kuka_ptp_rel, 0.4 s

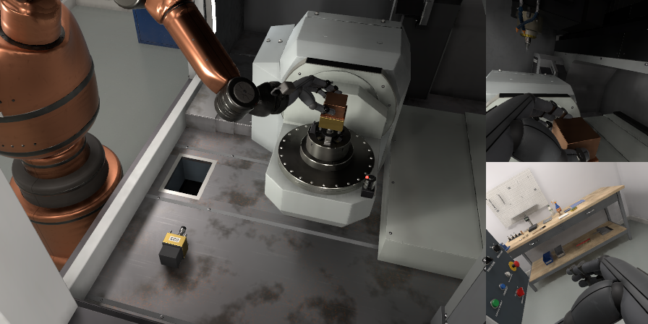R joints -12 29 -2 138 -7 -51 71, 492 -12 481, 45 85 -29, 84 -51 -18, 81, tips 13 -10 103, 18 89 104, 3 90 105, -11 90 102. L joints 77 58 15 52 67 -67 9, 109 896 374, -6 89 -45, 98 -3 -18, 38, tips 11 -19 104, 16 -72 107, 3 -69 106, -11 -69 102. Torso joints 255. Camera 862 915 917, -69 -20 -70, -27 96 0

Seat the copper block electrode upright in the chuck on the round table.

L: PTP_REL {A1 0.00, A2 2.16, A3 -0.45, A4 -0.98, A5 -0.79, A6 0.40, A7 2.28}
L: GRIP(23.6)
L: SET_thumb({thumb_x 1.2, thumb_y -0.6, thumb_z -0.9})
L: SET_index({index_x 1.3, index_y -1.2, index_z -0.7})
L: SET_middle({middle_x 0.0, middle_y 0.0, middle_z -1.3})
